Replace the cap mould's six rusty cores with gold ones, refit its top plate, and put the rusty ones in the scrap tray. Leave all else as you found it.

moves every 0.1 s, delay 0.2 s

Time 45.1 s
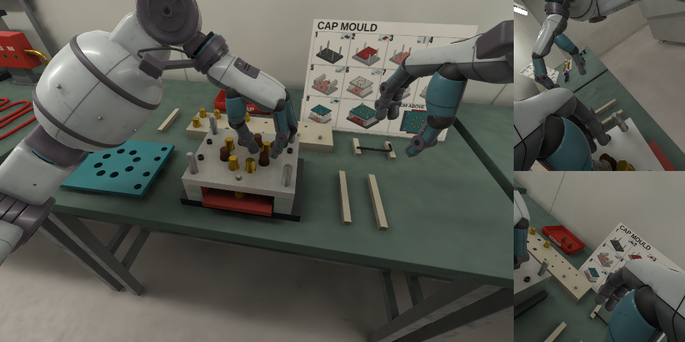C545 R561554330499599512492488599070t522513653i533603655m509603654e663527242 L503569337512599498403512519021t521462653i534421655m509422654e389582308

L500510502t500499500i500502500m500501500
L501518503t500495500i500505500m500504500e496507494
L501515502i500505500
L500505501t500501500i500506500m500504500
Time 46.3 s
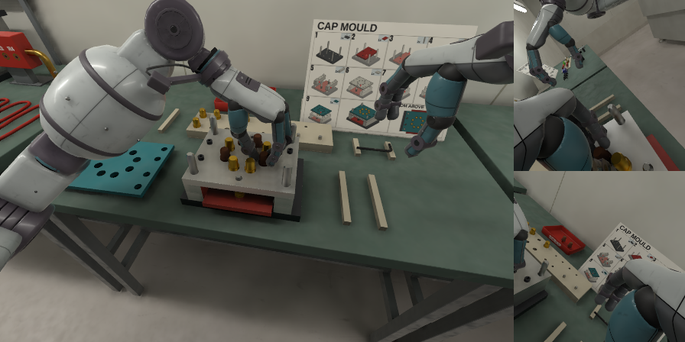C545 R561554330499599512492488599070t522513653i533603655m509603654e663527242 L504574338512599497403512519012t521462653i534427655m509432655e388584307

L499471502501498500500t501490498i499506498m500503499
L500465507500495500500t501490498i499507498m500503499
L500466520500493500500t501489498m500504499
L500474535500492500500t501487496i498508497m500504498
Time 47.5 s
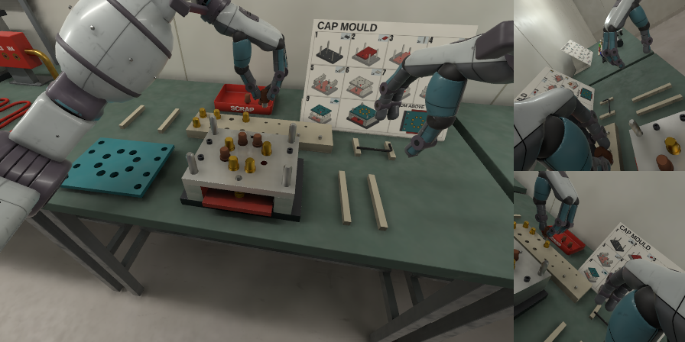C545 R561554330499599512492488599070t522513653i533603655m509603654e663527243 L504557376512599500401512493008t521459653i534428655m509433654e399568319

L501519556502490501500e519496508
L500519558502490500500e521493509
L500520558502490500500
L500520557502489500500
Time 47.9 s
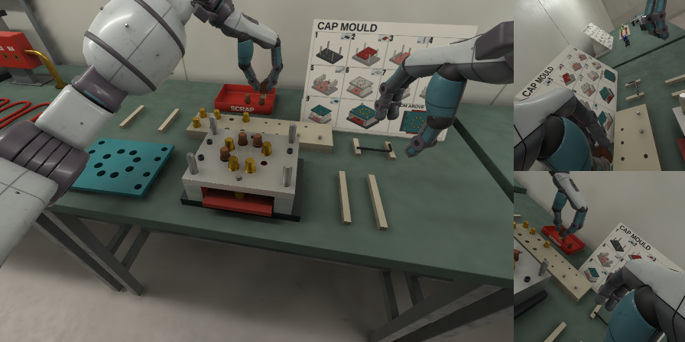C545 R561554330499599512492488599070t522513653i533603655m509603654e663527242 L505564399512599501403512479008t521459653i534428655m509433654e408565322

L500520556502489501500
L500519555502490501500
L500518554502490500500
L500516552502490500500
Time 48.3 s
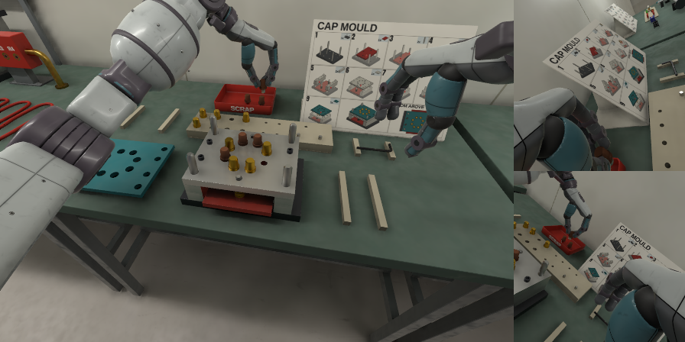C545 R561554330499599511492488599070t522513653i533603655m509603654e663527242 L505572423512599503407512465008t521459653i534428655m509433654e420561327

L500514542502492501500
L501510530502494501500
L500506516
hold
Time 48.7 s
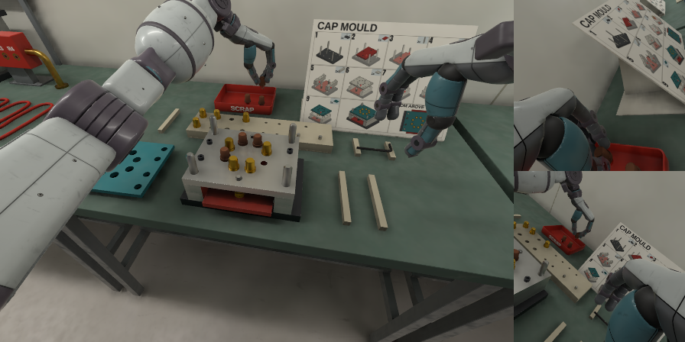C545 R561554330499599511492489599070t522513653i533603655m509603654e663527242 L505579444511599504412512454008t521459653i534428655m509433654e437552331

hold
hold
L499505501
L499511502501500500500
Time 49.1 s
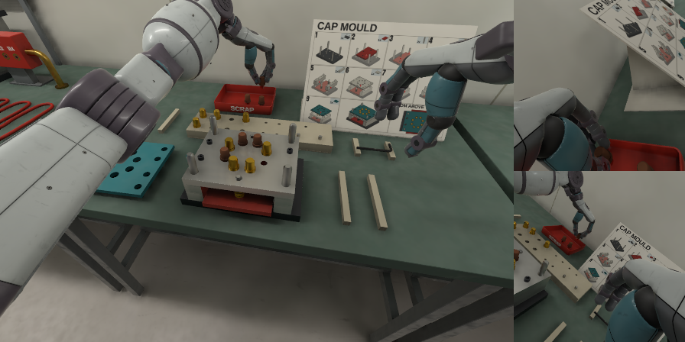C545 R561554330499599512492488599070t522513653i533603655m509603654e663527242 L506580448511599505413512451008t521459653i534429655m509433654e441549331

L497517502
L496520502
L496519502
L497515502
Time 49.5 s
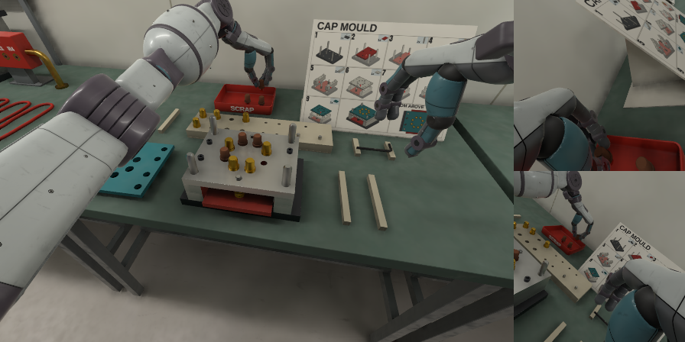C545 R561554330499599512492488599070t522513653i533603655m509603654e663527242 L505584448511599506413512451008t521459653i534428655m509433654e440552331

L498508501
hold
hold
L500501500t501490497i499506498m499503498
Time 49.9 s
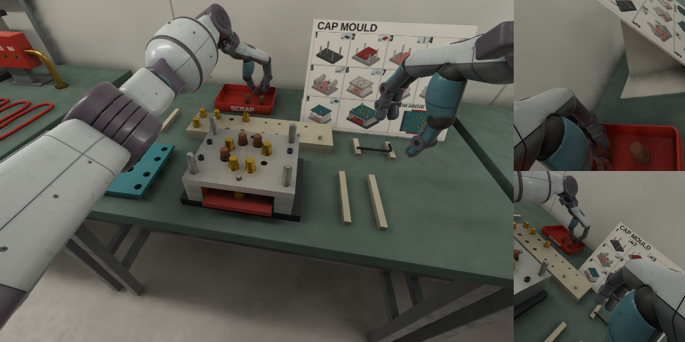C545 R561554330499599512492488599070t522513653i533603655m509603654e663527242 L503591449511599506413512451008t521459653i534429655m509433654e441554331

L501503500t500497499i500502499m500501499
L501504500t500501500i500499500m500499500
hold
L500500500t500501500i499499500m500499500
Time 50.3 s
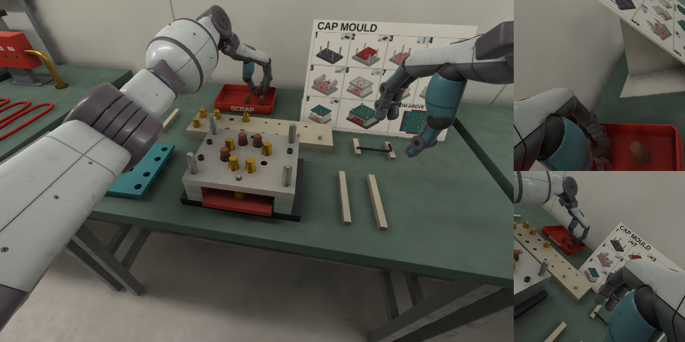C545 R561554330499599512492488599070t522513653i533603655m509603654e663527242 L504592449511599506413512451009t521460653i534428655m509433653e441555331

L501498499t500501500m500499500
L501489499t500503500i500497500m500496500
L500479499t500504500i500496500m500495500e496487502
L499469497m500497500
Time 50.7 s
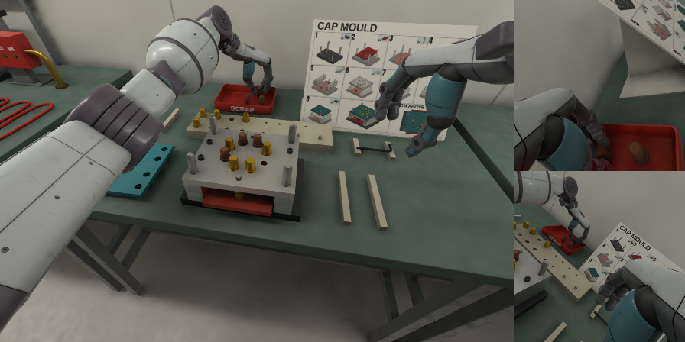C545 R561554330499599512492488599070t522513653i533603655m509603654e663527242 L504591449511599506413512451013t521462653i533426655m509431653e441555330

L498467491t500501500i500498500m500495501
L495478479t501498500m500495501
L491491467
L488500457m500498500
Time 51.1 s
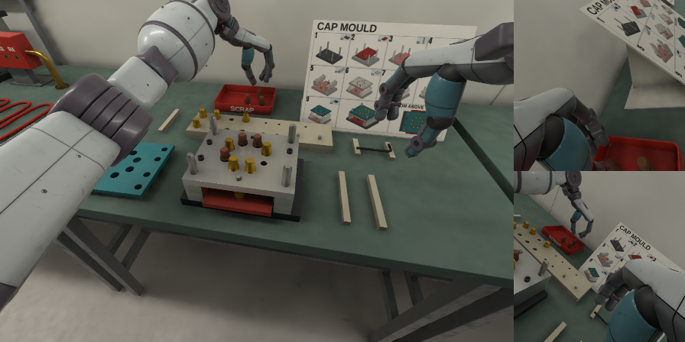C545 R561554330499599512492488599070t522513653i533603655m509603654e663527243 L503579447510599507413512451021t521465653i533422655m509425654e437551331

L487501450
L486501445e447528479
L486502444e449523477
L486504446
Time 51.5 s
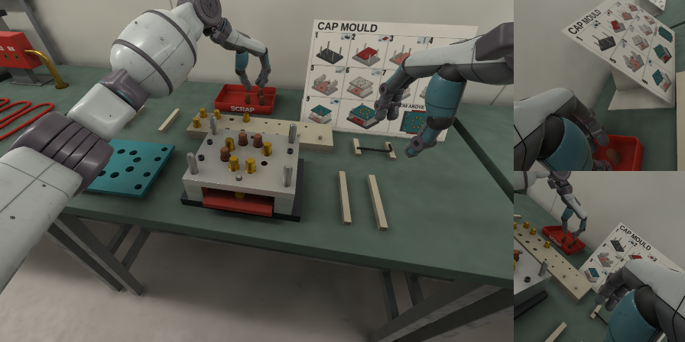C545 R561554330499599512492488599070t522513653i533603655m509603654e663527242 L499578428510599508414513451020t522463653i534422655m509422654e417564325

L488507450
L491512464
L495517480
L498515492
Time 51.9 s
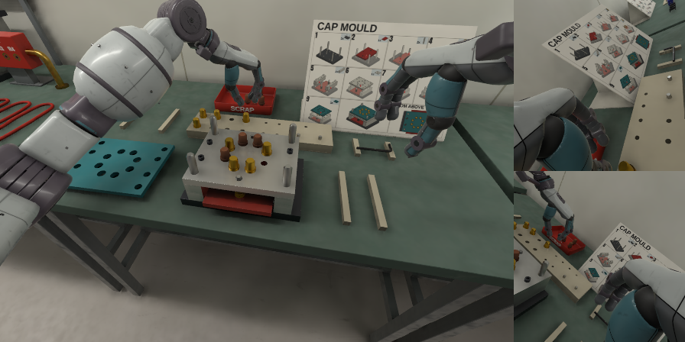C545 R561554330499599512492488599070t522513653i533603655m509603654e663527242 L493580406510599508414513451020t522463653i534422655m509422654e397573316

hold
hold
L500500500
Li500501500
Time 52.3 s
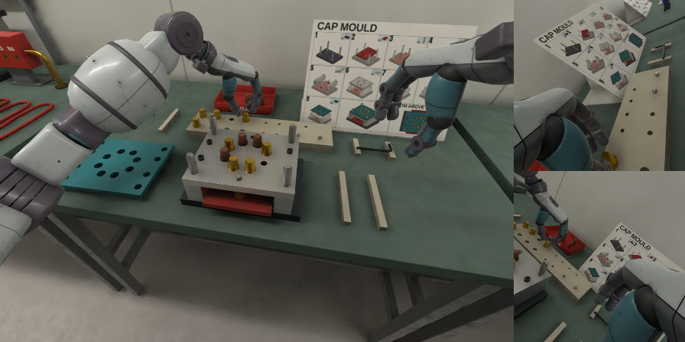C545 R561554330499599511492488599070t522513653i533603655m509603654e663527242 L492585403511599507414513451020t522463653i534422655m509422654e393577312

L500507499t500496500i500505500m500504500
L500516499i500506500
L500516499t500496500i500506500m500505500
L500507500t500501500i500501500m500505500
Lm500505500
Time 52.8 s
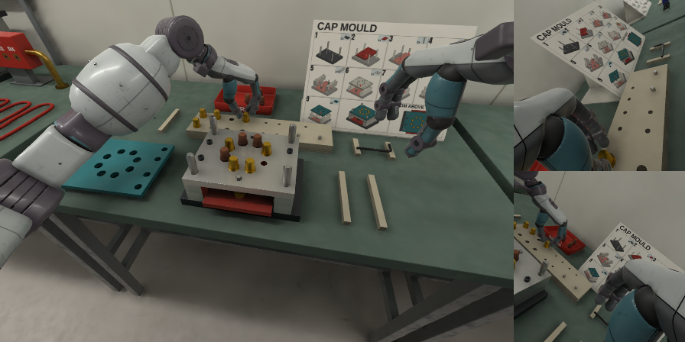C545 R561554330499599512492488599070t522513653i533603655m509603654e663527242 L492586403511599506413512451016t522461653i534425655m509424654e393579312

Lt500499500i500503499m500500499
L500501500t500492499i499506499m500501499
Lt501488497i499507498m500502498
L500500500m500503499
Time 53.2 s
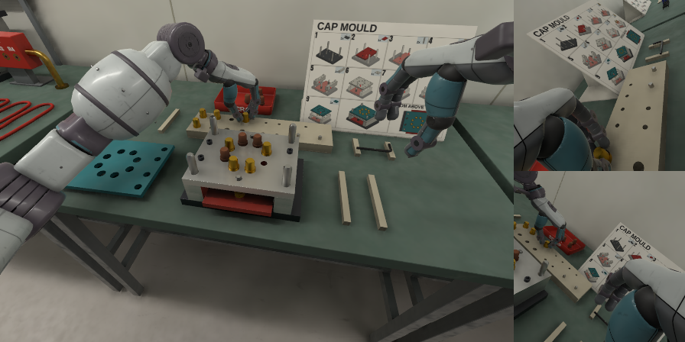C545 R561554330499599512492488599070t522513653i533603655m509603654e663527242 L492589403511599506413512451013t522461653i534427655m509429654e393580311

L500498500t501490497i499506498m499505498
L500493500
L500485501i499506498
L501476501500501500500
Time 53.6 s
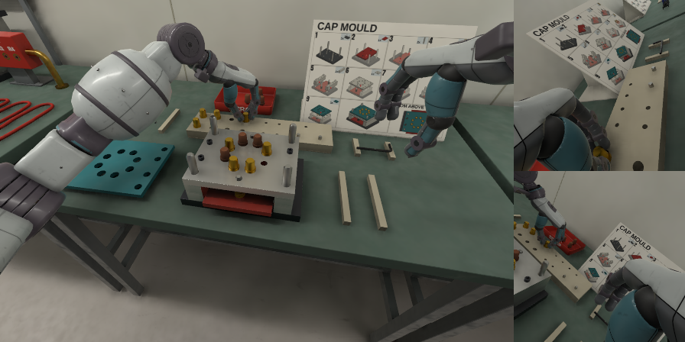C545 R561554330499599512492488599070t522513653i533603655m509603654e663527242 L492589403511599506413512451009t521458653i534429655m509429654e393580311

L501469499500504500500e503482509
L501461495499507500500t501489497i498507498e503477511
L502453491499510500500t501488497
L504452481500512500500t502487496i498508497m500505498
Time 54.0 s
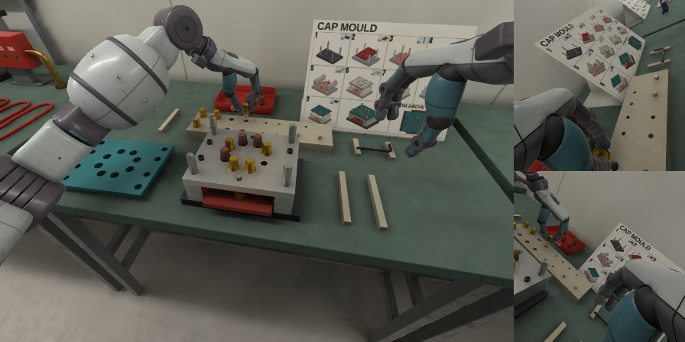C545 R561554330499599512492488599070t522513653i533603655m509603654e663527242 L492582403511599506413512452009t521458653i534429655m508429654e394575314

L506457470500512500500t502486496m500506498
L507469460500512500500
L508479452500513500500
L509490448499513500500
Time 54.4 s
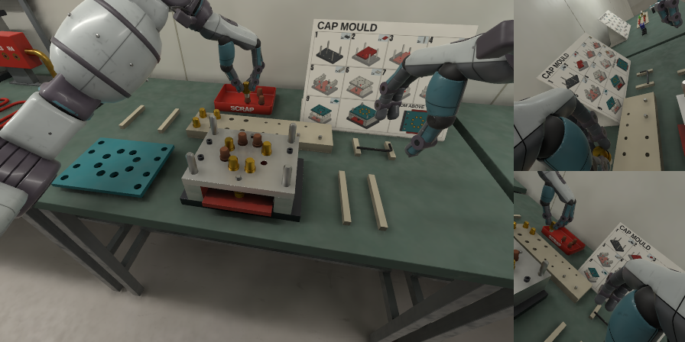C545 R561554330499599511492488599070t522513653i533603655m509603654e663527242 L494562395512599504406512468008t521458653i534430655m509429654e395566317

L510496446499513500500e491505494
L511500446498513500500e492506494
L511502447498513500500
L511501447499513500500
